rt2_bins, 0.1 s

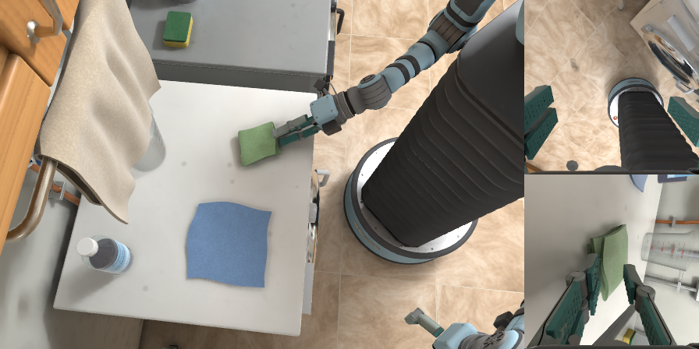R 449 -309 46, 80 -37 -47, 43 -19 88, 28. L 553 212 206, 0 0 -100, 0 -100 0, 120. Camera 741 -7 963, -20 -26 -95, -78 63 -1

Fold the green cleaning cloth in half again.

0 121 131 130 128 128 128 192 128 128 128 128 128 128 0
